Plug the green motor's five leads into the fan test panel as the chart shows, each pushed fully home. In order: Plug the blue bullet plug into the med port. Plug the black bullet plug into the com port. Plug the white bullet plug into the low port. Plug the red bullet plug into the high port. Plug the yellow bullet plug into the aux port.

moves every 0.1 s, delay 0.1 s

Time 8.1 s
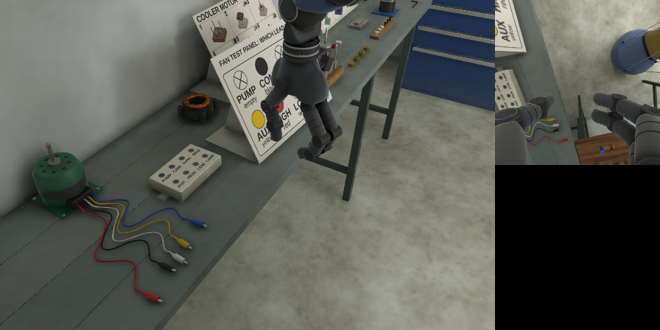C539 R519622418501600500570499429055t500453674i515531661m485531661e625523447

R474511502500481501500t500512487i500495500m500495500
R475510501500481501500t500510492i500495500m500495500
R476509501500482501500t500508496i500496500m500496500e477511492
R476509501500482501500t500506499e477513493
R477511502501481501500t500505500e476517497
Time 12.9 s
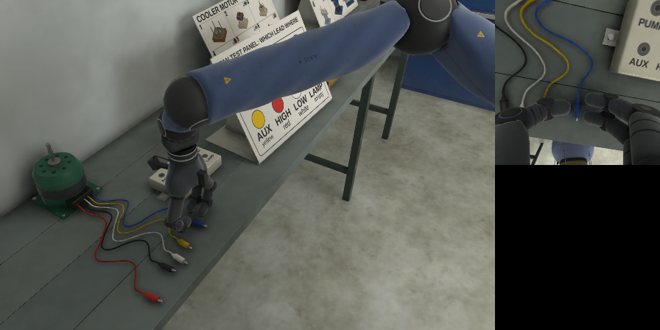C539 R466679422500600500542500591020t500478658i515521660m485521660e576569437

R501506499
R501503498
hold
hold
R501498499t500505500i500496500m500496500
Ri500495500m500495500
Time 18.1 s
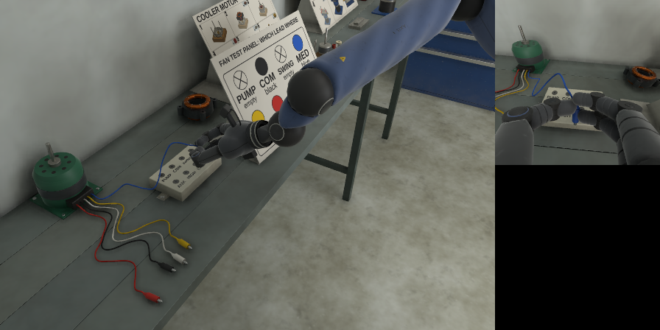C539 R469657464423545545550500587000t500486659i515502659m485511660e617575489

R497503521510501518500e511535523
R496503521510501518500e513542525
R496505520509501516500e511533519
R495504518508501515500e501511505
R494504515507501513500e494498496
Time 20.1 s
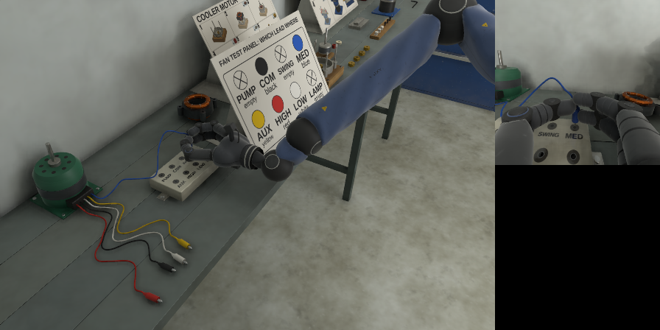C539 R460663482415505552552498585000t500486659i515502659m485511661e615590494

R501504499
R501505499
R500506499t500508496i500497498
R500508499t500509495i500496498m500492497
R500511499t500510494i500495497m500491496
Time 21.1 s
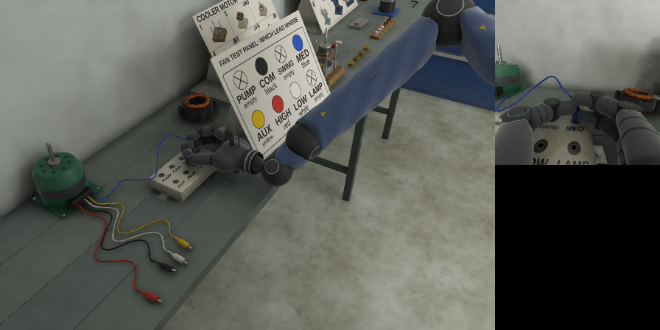C539 R460666482415505552552499585000t500486659i515501659m485511660e614590493

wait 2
Rt500512492i500494496m500489495
Rt500506495i500502499m500495497
Rt500497498i500513501m500505499
Rt500492499i500519501m500510499
Rt500491500i500517501m500510500
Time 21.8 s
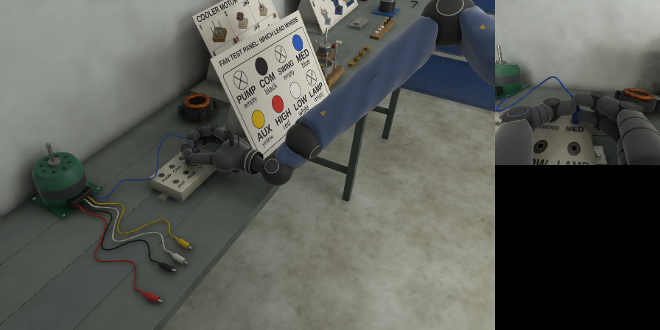C539 R459666482415505552552498585003t500485658i515508659m485513659e614590493

Rt500493501i500510501
Rm500503501
Rt500499500
R502498497
R507497493t500501500m500499500
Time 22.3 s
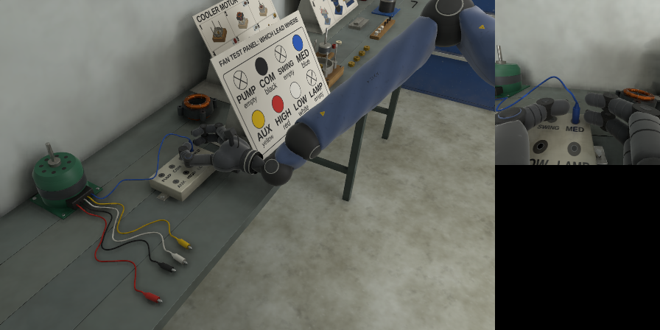C539 R459666482415505552552498585022t500477659i515521660m485522660e614590493

R511495487
R513493480499500498500
R511494475497500496500
R507495475495500493500
R503495476494500490500
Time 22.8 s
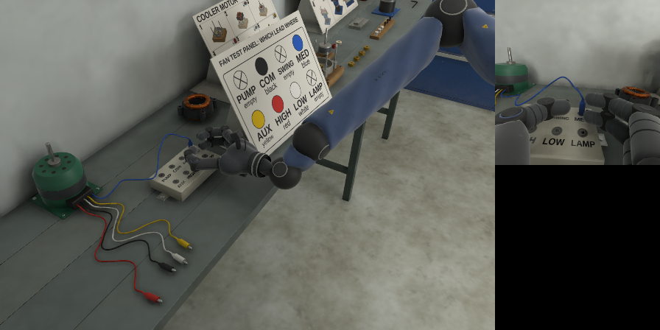C539 R465665473415510552552499585020t500478659i515521660m485521660e618597498

R503495477493499488500
R502494476493499487500
R501494474493500487500
R499495470492500485500
R498496467491500483500
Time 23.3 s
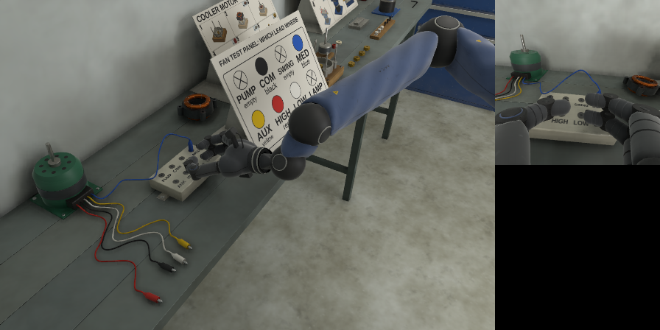C539 R466664460419535547550498587020t500478659i515521660m485521660e612606496

R496494465490501483500
R495494463490501483500
R493496462490500482500e468475467
R492497461490500482500e470463462
R492496461490500482500e473457459
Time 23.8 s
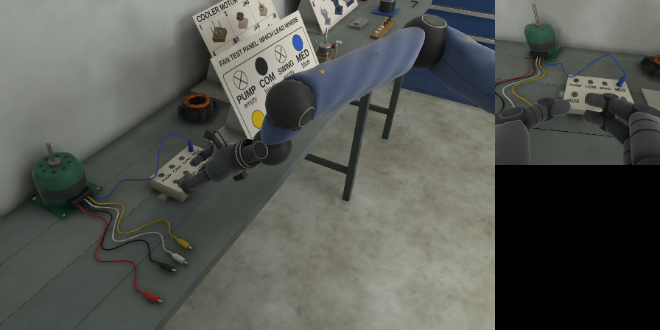C539 R464664441435566538549498587020t500478659i515521660m485521660e596594480

R493496462490500482500e475460457
R492497462490499483500e475465455
R490500462490499483500e475471453
R489501464490500483500e473476449
R490502465490500483500e473482447
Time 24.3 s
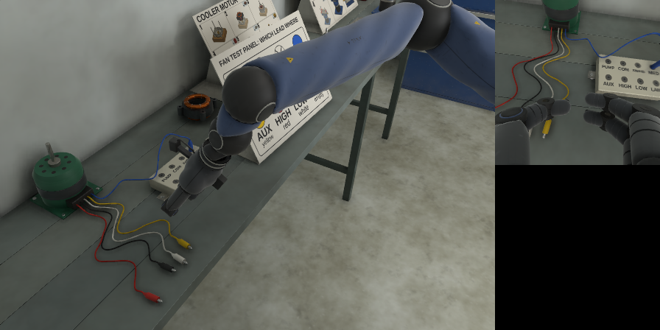C539 R460664421459588524547498588020t500478659i515521660m485521660e583575455

R491503467490499483500e473488446
R491505468490499483500e471494441
R491506470490499484500e469502439
R491507471490499485500e469511439
R493507475492500488500e473515444
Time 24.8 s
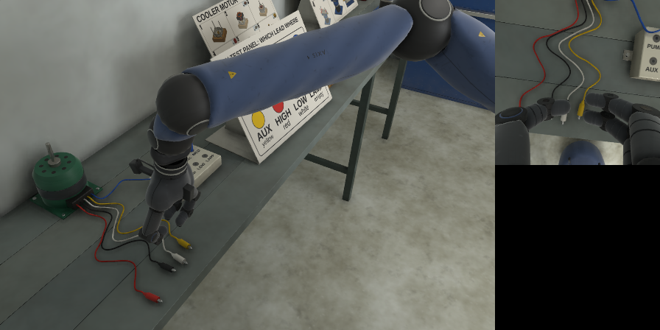C539 R456668403489599506546499589020t500478659i515521660m485521660e570571424

R494507477495500492500e477518452
R496507481498500496500
R497507485
R499505490
R500503493
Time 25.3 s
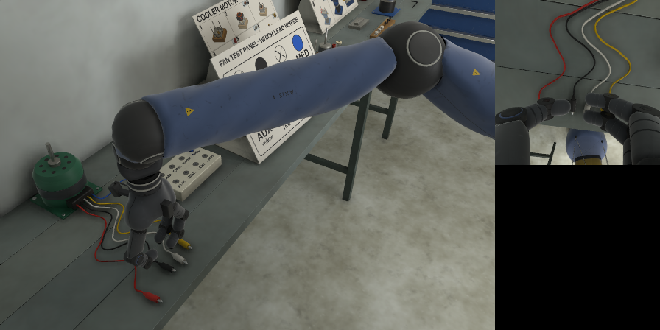C539 R453673393500600500546500589020t500478659i515521660m485521660e564576410

hold
hold
R501499499
hold
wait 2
R502500497
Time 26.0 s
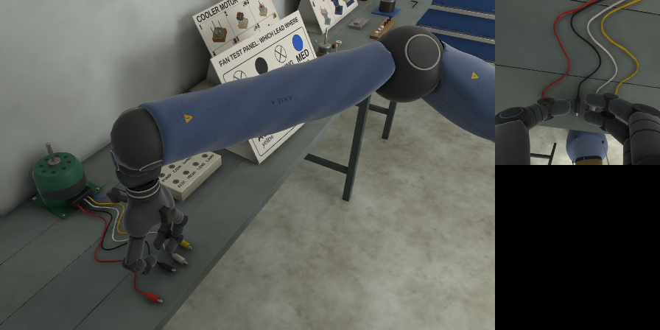C539 R453673392499600500546500589020t500478659i515521660m485521660e563577410

R503502494
R503505494500499500500
R503507495
R502508497
R501508499
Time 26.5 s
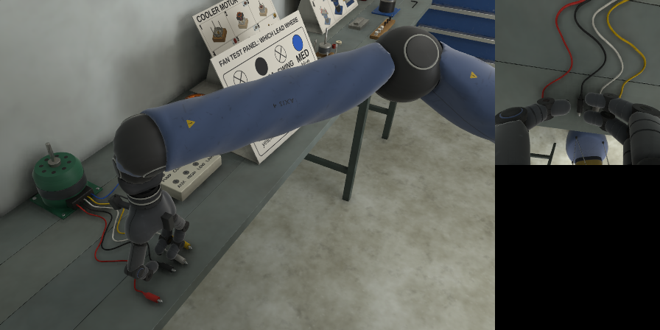C539 R453677390500600500545500589020t500478659i515521660m485521660e563578411

R500506498
R499504496
R497503491
R496502487
R495501486
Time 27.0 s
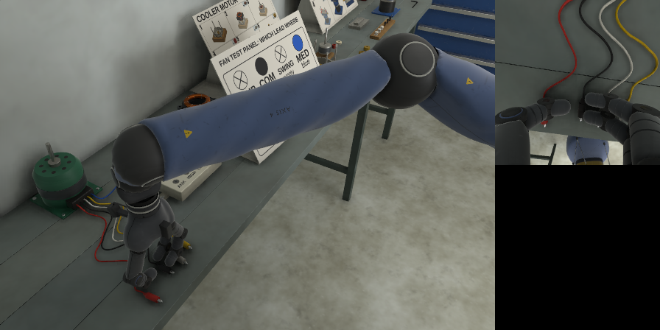C539 R452680387500600500545500589020t500478659i515521660m485521660e562580408

R495499489500501500500
R498499499500508500500
R501499508500514500500
R502500508500511500500e499504501
Re499502497
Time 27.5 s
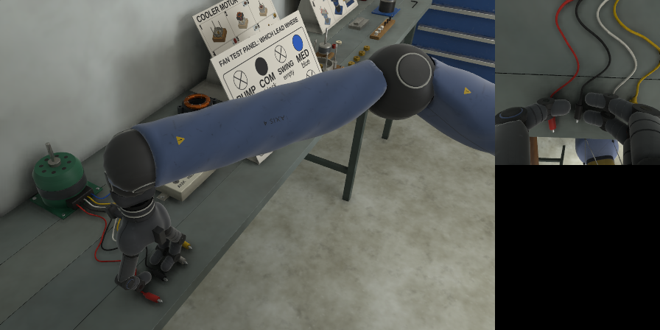C539 R451680388500600499557500582020t500478659i515521660m485521660e561582407

hold
hold
R502499501500502500500
R502500502500505500500
R502501501
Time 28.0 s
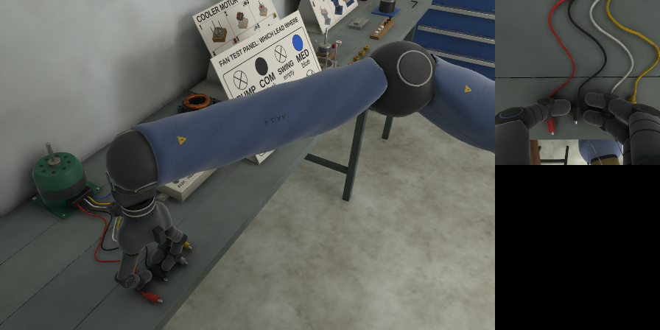C539 R451680388500600500561500580020t500478659i515521660m485521660e561582407

R501502500
hold
R501501499t500505500i500495500m500496500
hold
R501500499500500501500i500495500m500496501
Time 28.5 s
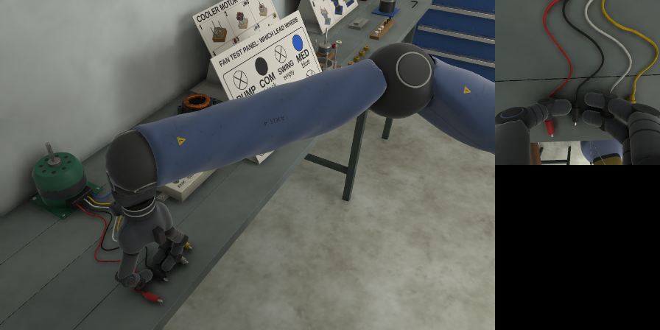C539 R451681388500600500561500579014t500481659i515518660m485517660e560582407

Rt500503500i500495500m500496501
Rt500503500i500495500m500495500
Rt500504500i500495500m500495500
Rt500504500i500495500m500495500
Rt500499500i500495500m500500499
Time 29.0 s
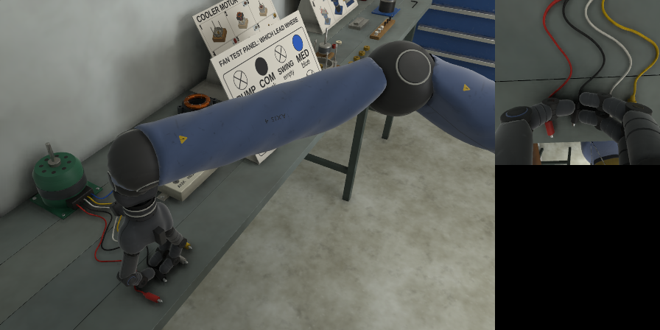C539 R451681388499600500561501579004t500485659i515511661m485512661e561582408

Ri500494499m500501499
Ri500494499
Ri500494499
Rt500503498i500499499m500498499
Rt500505498i500499499m500497499
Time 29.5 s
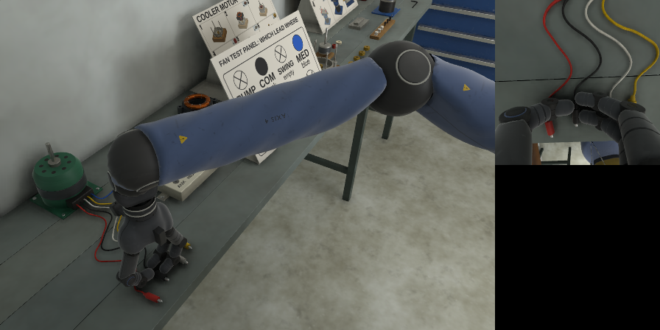C539 R451681388499600500561501579003t500483659i515505660m485513660e561582408

hold
R501500499i500499499m500497499
Rt500504498
R501499499m500496499
Ri500498499
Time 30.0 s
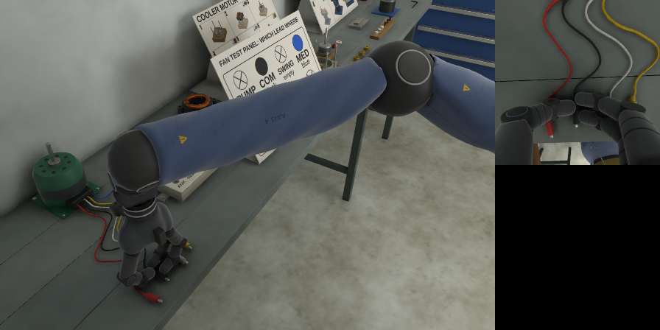C539 R451681388499600500561501579001t500486658i515505659m485513660e561582408

R501498499
R501495499t500504498
R501492499
R501489499
R501490500
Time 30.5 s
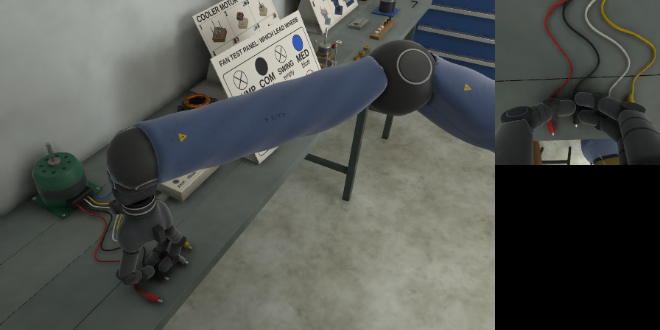C539 R451679388499600500561501579000t500486659i515505659m485512660e561581407

R501492499
R501495499
hold
hold
hold
R501494501t500506497i500496498m500494498
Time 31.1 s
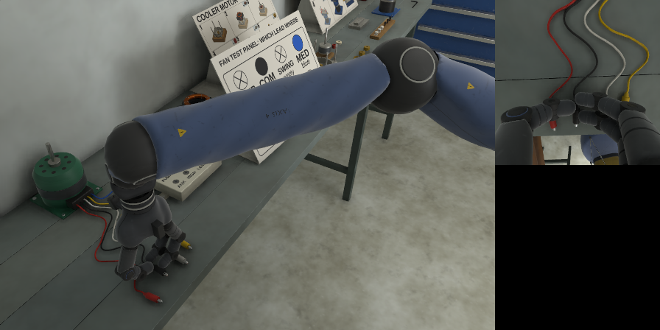C539 R451677388499600500561501579000t500486659i515505659m485512660e561580407

R502489504501500500500
R503483510502500503500t500507496m500494497
R504480515504500506500m500494497
R505479520507500510500t500508496i500496498m500493497e518476530
R505482520510499513500
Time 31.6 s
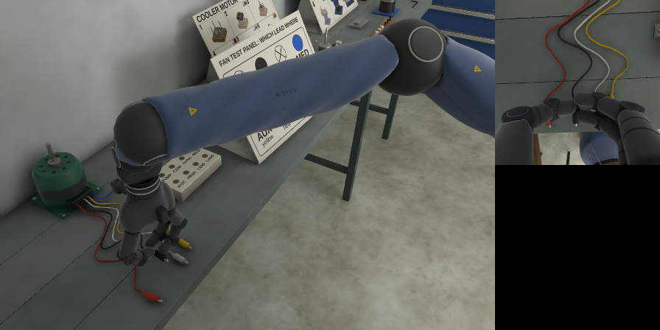C539 R451669396491599506561501579000t500486659i515504659m485512660e567571416

R506484521511499516500
R507486523511499516500t500509494i500495497m500492496
R508487526511499516500t500510494i500494497m500490496
R509487527511499516500t500511493i500493496m500490495
R508489529511499516500m500489495
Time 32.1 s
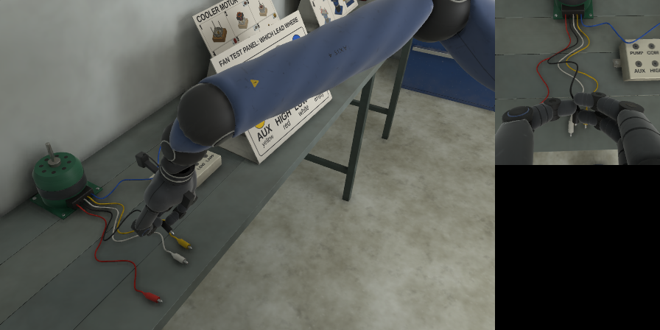C539 R454662410463589525559502581000t500487659i515503659m485511660e581559435

R507491530511499516500t500512493i500493496e519497531
R507494531511500516500e516511538
R507495532511500516500i500493496e514514537
R506496532511499516500
R505495530512499516500e512512528
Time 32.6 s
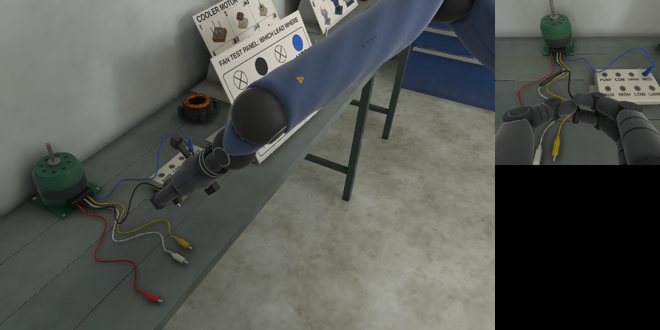C539 R456658428438568540557504582000t500487659i515503659m485511660e591559453

R504496530512500517500e509522530
R502499532512500517500e509529533
R501501532512499516500e508532533
R500501530512499516500e508535533
R499502529512499517500e508536531
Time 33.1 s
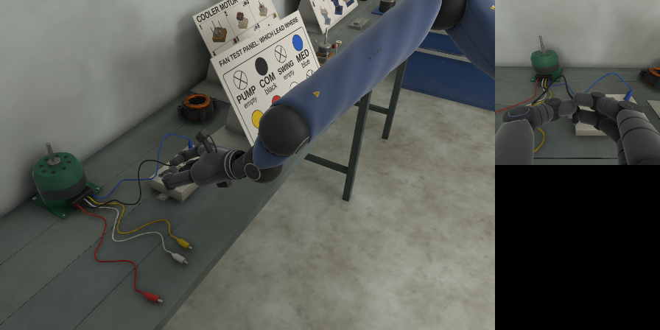C539 R456657445422537550555504584000t500487659i515502659m485511660e596573470

R498504527511499517500e509534528
R497506525511499516500e507526521
R496506524511499515500e502510507
R495506521509499512500e497499497
R493504518506499509500e496496494
